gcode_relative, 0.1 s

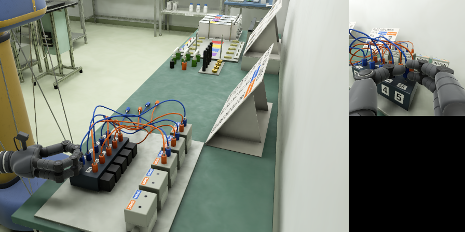R 761 -627 94, 93 38 0, 38 -93 4, 2, tips 0 -15 159, 15 7 161, -15 12 161. Camera 1176 -1233 622, -22 84 -49, 97 26 2

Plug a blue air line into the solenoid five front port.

G91 G1 X-0.1 Y0.5 Z2.9 A0.0 B0.0 C0.0 S0.0
